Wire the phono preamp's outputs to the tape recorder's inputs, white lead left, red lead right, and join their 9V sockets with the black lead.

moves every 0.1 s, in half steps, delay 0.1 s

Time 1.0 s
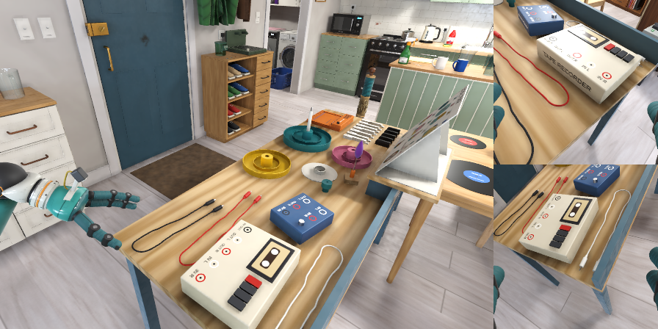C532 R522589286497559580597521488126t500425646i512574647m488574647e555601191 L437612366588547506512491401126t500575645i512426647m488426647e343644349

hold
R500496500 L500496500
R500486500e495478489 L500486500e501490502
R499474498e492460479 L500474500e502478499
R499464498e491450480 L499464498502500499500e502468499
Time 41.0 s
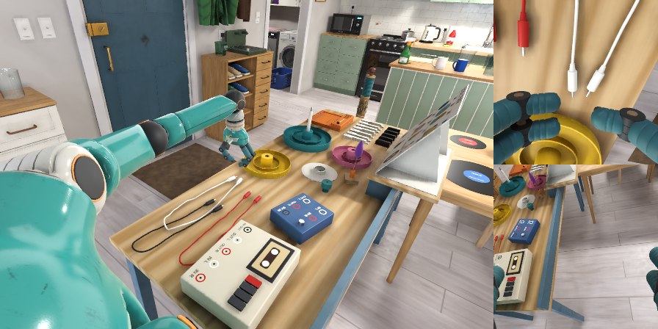C532 R564545259534559573581522445126t500425646i512574647m488574647e532551154 L498632463506599510410501544024t500521630i512480631m488480630e445580402

hold
L500502500
hold
L501504498
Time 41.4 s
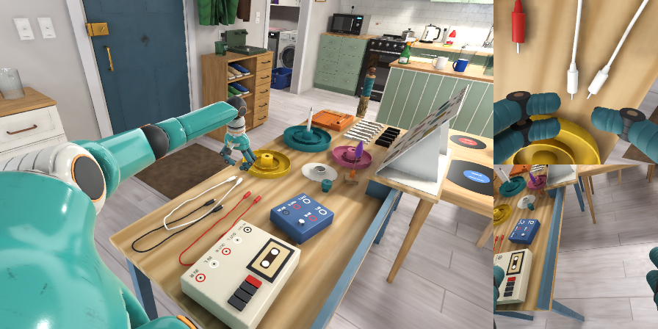C532 R564545258534559573581522445126t500425646i512574647m488574647e532551154 L498635464506599512410500543024t500521630i512480631m488480630e445582401

L505526494504498508500
L510548490506498515500
L512556491506498515500
L506550495506498512500
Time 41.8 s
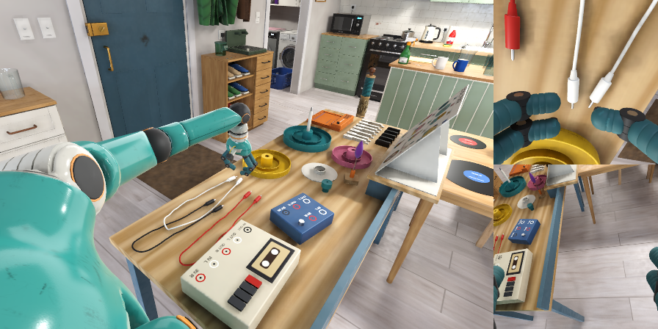C532 R564545258534559573581522445126t500425646i512574647m488574647e532551154 L499640462500599515409494542024t500521630i512480631m488480630e447584401

L501540498
L500530500
L504520498498500496500
L509512494498500493500
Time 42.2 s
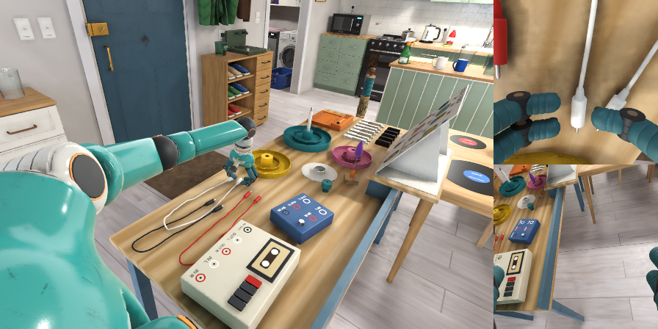C532 R564545259534559573581522445126t500425646i512574647m488574647e532551154 L500650462495598517409488541024t500521630i512480631m488480630e451588399

L512508494497500490500
L513508492494500488500
L511506496494500488500
L508506496496500492500
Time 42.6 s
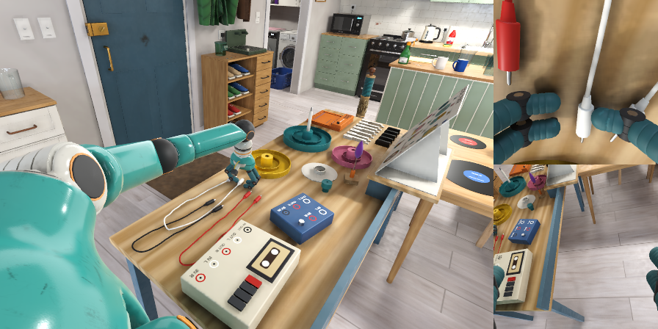C532 R564545259534559573581522445126t500425646i512574647m488574647e532551154 L503652460501599514409495541024t500521630i512480631m488480630e450589398

L504504498498500496500
hold
hold
Lt500495500i500504500m500504500
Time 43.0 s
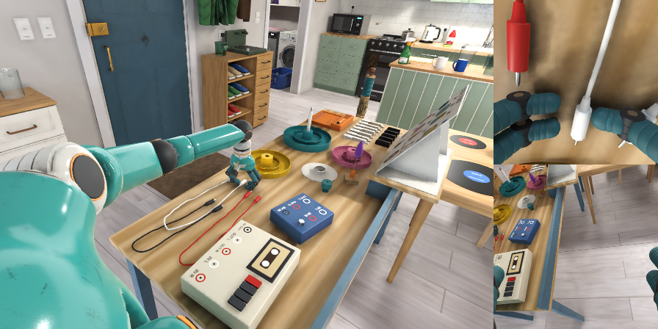C532 R564545258534559573581522445126t500425646i512574647m488574647e532551154 L504653460505599512409500541024t500521630i512480631m488480630e450590398

Lt500494500i500505500m500505500
Li500505500
Lt500497500i500505500m500505500
Lt500497500i500505500m500505500
